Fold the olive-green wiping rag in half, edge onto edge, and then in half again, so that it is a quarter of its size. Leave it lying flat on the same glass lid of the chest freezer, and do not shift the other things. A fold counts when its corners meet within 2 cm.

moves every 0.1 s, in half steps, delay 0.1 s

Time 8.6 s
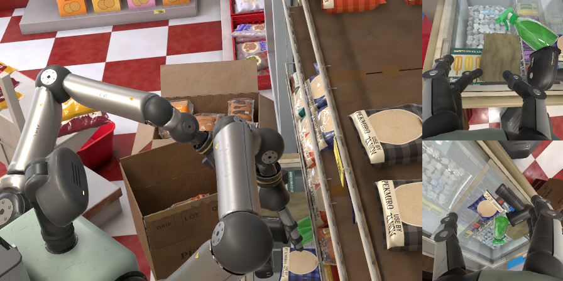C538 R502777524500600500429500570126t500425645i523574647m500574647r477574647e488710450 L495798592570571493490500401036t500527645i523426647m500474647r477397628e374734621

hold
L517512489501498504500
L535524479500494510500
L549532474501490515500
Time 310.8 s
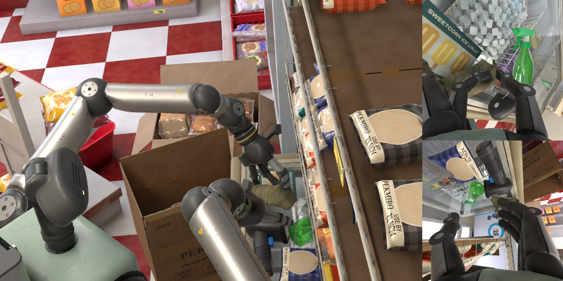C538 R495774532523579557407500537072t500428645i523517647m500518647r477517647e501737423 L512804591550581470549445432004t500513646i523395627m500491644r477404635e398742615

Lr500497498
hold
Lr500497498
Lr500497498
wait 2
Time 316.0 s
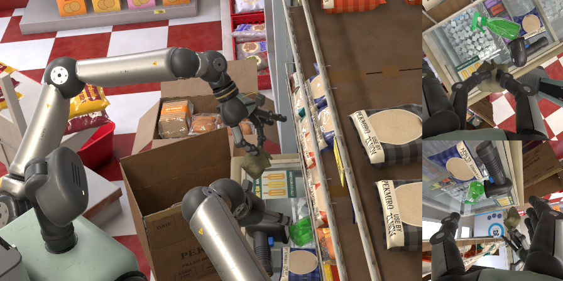C538 R495774532523579557407500537122t500429645i523569647m500569647r477569647e501737423 L498773592541587471443499418003t500513646i523395627m500492643r477396628e388717601

L492510500500464500500
L492512498502464502500
L494512499502464502500
L494512499502464502500
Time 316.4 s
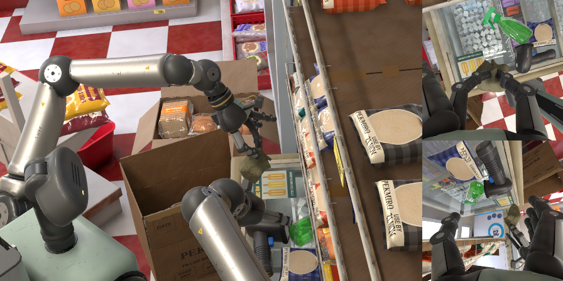C538 R495774532523579557407500537122t500429645i523569647m500569647r477569647e501737423 L497775592546587482464499407003t500513646i523395627m500492643r477396628e384716602

L494510501500464500500
L494510501500464500500
L494510501502464502500
L494510499502464502500
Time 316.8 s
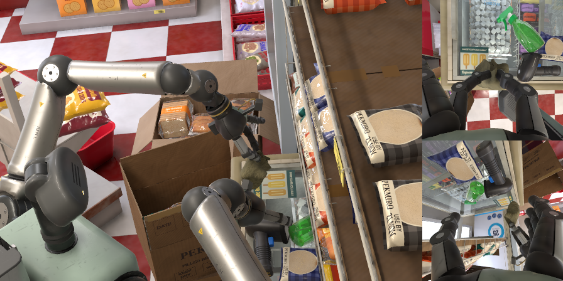C538 R495774532523579557407500537122t500429645i523569647m500569647r477569647e501737423 L497778593548588496494499400003t500513646i523395627m500492643r477396628e384715601

L496508499502464500500
L496508499502464502500
L496510499500464502500e520492476
L496512499498464502500
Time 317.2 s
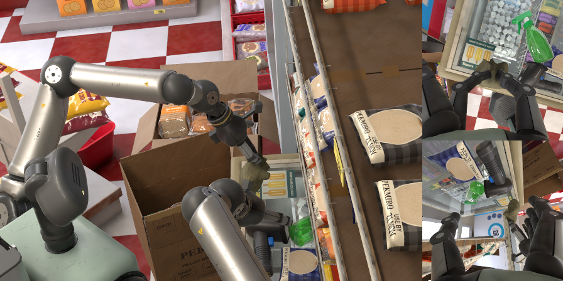C538 R495774532523579557407500537122t500429645i523569647m500569647r477569647e501737423 L496781593546588510521500402003t500513646i523395627m500492643r477396628e387714598

L496512499498464502500
R495500503 L498512500498464502500
R490502516502500502500 L500512498496464501500
R485506531505500503500 L500512498496464501500
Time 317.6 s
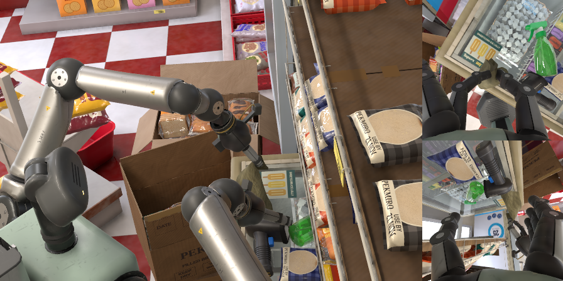C538 R495775533523579557407500537122t500429645i523569647m500569647r477569647e501737423 L496784593541589519547498412003t500513646i523395627m500492643r477396628e391713593

R477510550509500504500 L502512500496464501500
R470514561511498506500 L502512498496466501500
R469516567510498508500 L504512499498466502500
R469516569512498509500 L506514499498464502500
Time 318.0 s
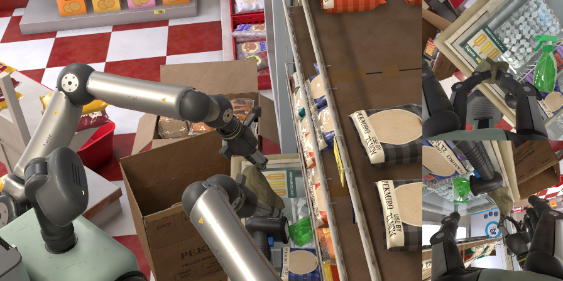C538 R490777544520576562407494537122t500429645i523569647m500569647r477569647e501732429 L497787593534590526569495428003t500513646i523395627m500492643r477396628e398715589

R469514569515498507500e515486552 L512518501494466499500
R468516569513498507500e516488557 L520522502491470496500
R470518571510498508500e515488561 L527528506491478494500
R472522570510498508500 L533532507492484492500
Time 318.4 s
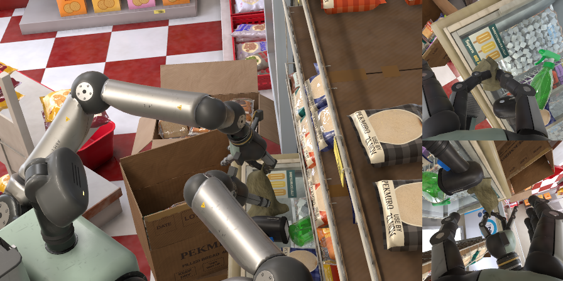C538 R484781558515572568408486536122t500429645i523569647m500569647r477569647e504727441 L500791593529591529583492445003t500513646i523395627m500492643r477396628e406719585

R479524569509498506500 L536530512490486490500m500506498
R483528568505500505500 L535530518490486492500
R483530568505500507500 L527526528491490494500
R483532568505500507500 L522524538491496494500m500506498
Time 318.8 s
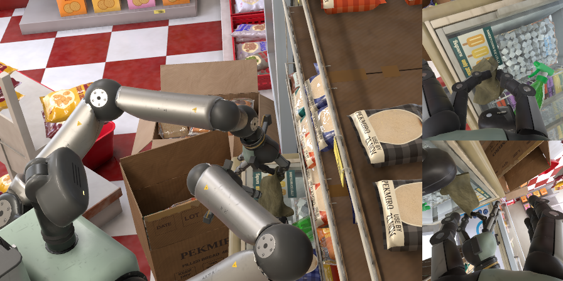C538 R479788575511569571408479534122t500429645i523569647m500569647r477569647e505724456 L509799596531592525588482457003t500513646i523395627m500492644r477396628e412725586

R486530564505502507500 L519520543491498494500
R485526558505502505500e510510566 L517520543491498494500
R489518543503500503500 L513516534493500494500m500507498
R492512529502500502500 L511510525495500495500
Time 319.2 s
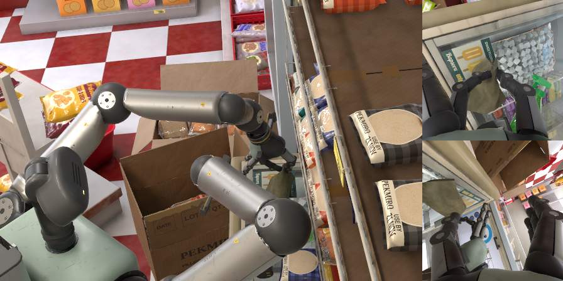C538 R476794588508568573410474534122t500429645i523569647m500569647r477569647e506724471 L514804606534592520588476460003t500513646i523395627m500493644r477396628e414731591

R495506515 L503502513497500497500m500507497
Lm500507497
hold
hold
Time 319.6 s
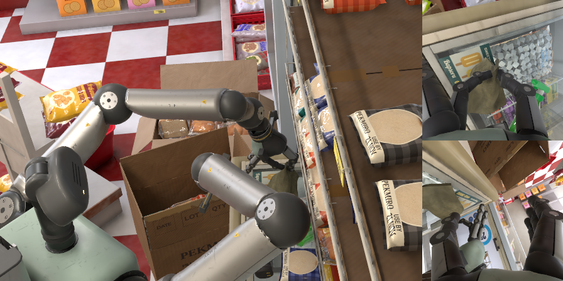C538 R476795592508567573410473534122t500429645i523569647m500569647r477569647e506725476 L515805608535592517588474460003t500514646i523395627m500494644r477396628e414733593

hold
L490490498504500499500
L483480494510500500500
L475470491516500500500
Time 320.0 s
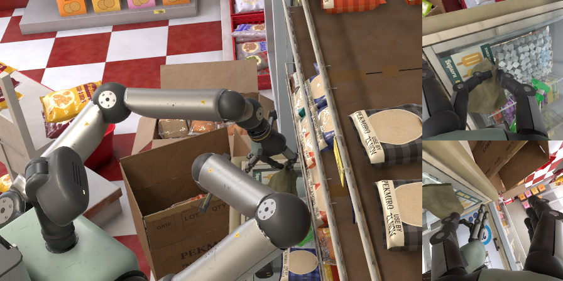C538 R476796592508567573410473534122t500429645i523569647m500569647r477569647e506725476 L514803608535591520588475459003t500514646i523395627m500494644r477396628e413733593

L474464488520500500500
L474460490520502500500
L475458492520502502500
L479454495520502502500
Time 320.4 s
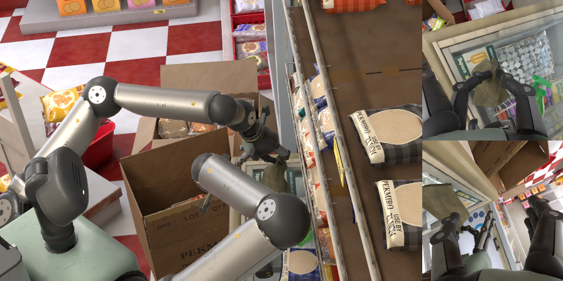C538 R476795591508567574410473534122t500429645i523569647m500569647r477569647e506725476 L509796606535588532587481455003t500514646i523395627m500493644r477396628e410726590

L483454494522504501500
L484454497522504501500
L486452499522502503500
L486452497520502502500
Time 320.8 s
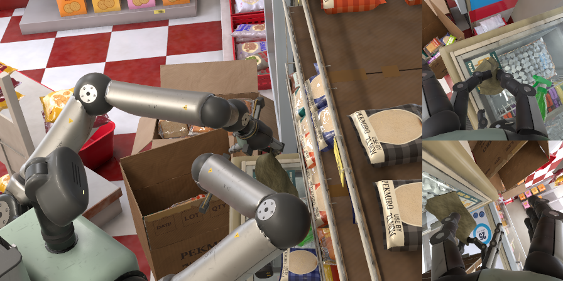C538 R476795591508567574410473534122t500429645i523569647m500569647r477569647e506725476 L506786605535582545586490451003t500514646i523395627m500493644r477396628e407719584

L486454497520502502500
L486460499516502501500
L490468498514502501500e493484474
L492482498e498492483
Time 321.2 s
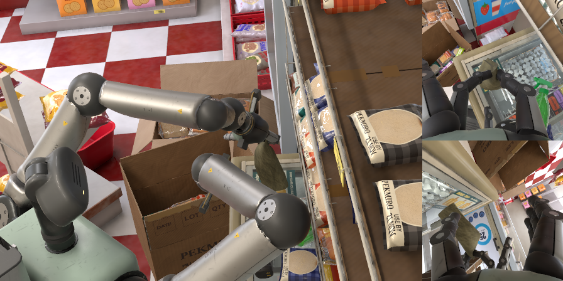C538 R476795591508567574410473534122t500429645i523569647m500569647r477569647e506725476 L503777605535576555586498448003t500514646i523395627m500493644r477396628e406715577

Le501500494
L498498502
hold
hold
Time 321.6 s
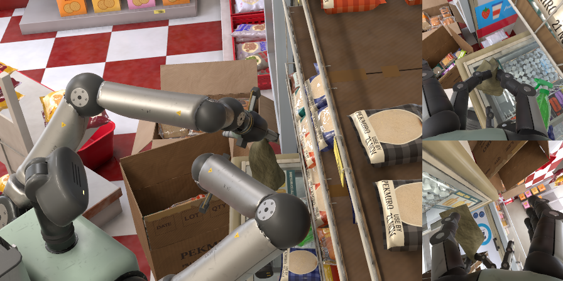C538 R476795591508567573410473534122t500429645i523569647m500569647r477569647e506725476 L503775605535575557586500448003t500514646i523395627m500493644r477396628e405713575

hold
hold
hold
hold
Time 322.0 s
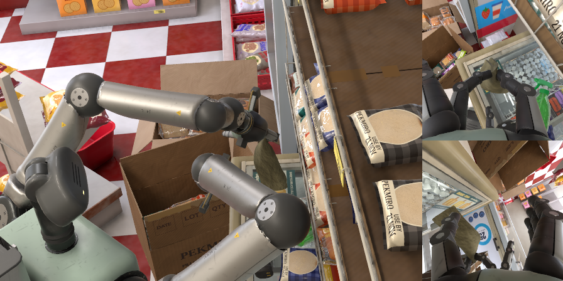C538 R476795591508567574410473534122t500429645i523569647m500569647r477569647e506725476 L503775605535575557586500448003t500514646i523395627m500493644r477396628e405713575

hold
hold
hold
hold
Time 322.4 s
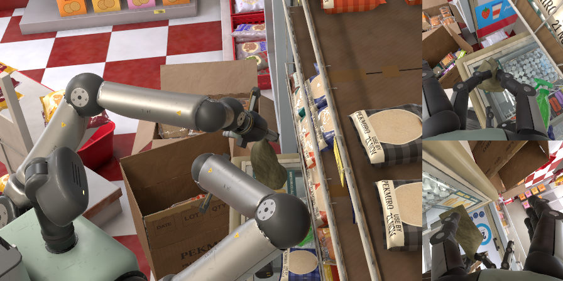C538 R476795591508567574410473534122t500429645i523569647m500569647r477569647e506725476 L503775605535575557586500448003t500514646i523395627m500493644r477396628e406713575

hold
hold
hold
hold
